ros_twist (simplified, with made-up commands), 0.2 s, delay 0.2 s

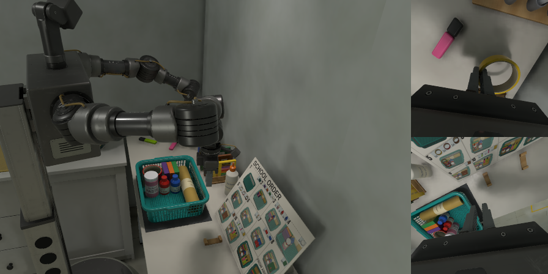R 461 -346 1103, 0 0 -100, -36 -93 0, 13. L 650 243 916, 1 0 -100, 99 -17 1, 6. Base. Camera 37 -1157 1820, 38 77 -51, 91 -42 4

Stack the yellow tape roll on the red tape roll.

right_twist: {linear: {x: 0.000, y: 0.000, z: 0.000}, angular: {x: 0.00, y: 0.00, z: 0.00}}
right_gripper: {position: 0.013}
left_twist: {linear: {x: -0.084, y: -0.082, z: 0.098}, angular: {x: 0.03, y: -0.01, z: -1.20}}
left_gripper: {position: 0.000}
cmd_vel: {linear: {x: 0.000, y: 0.000}, angular: {z: 0.00}}
